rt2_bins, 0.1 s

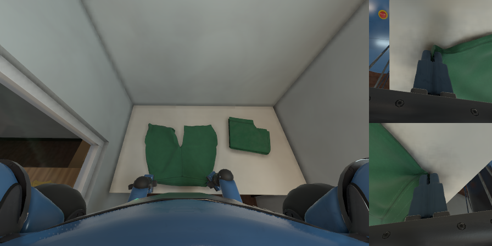R 238 -158 27, 0 21 -98, -79 -59 -13, 2. L 243 205 26, 18 -1 -98, 98 0 18, 3. Base. Head 0 57. Camera 100 0 957, 54 0 -84, 0 -100 0

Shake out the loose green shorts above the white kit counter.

0 128 129 128 128 128 128 242 128 128 128 128 128 128 250 128 128 128 128 128
